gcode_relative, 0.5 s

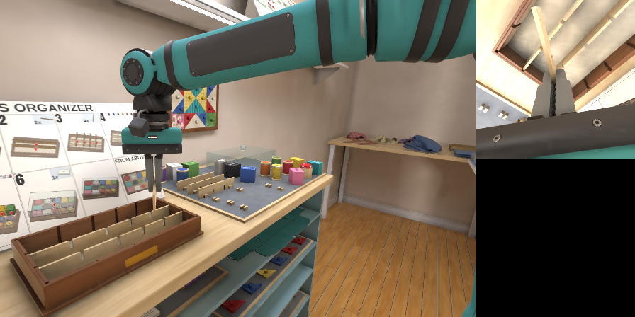R 669 -80 954, 0 0 -100, 84 55 0, 3. Camera 365 355 1136, 27 -94 -22, -96 -28 4

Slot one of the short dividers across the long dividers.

G91 G1 X23.0 Y62.1 Z-0.2 A-0.3 B0.2 C15.0 S0.0
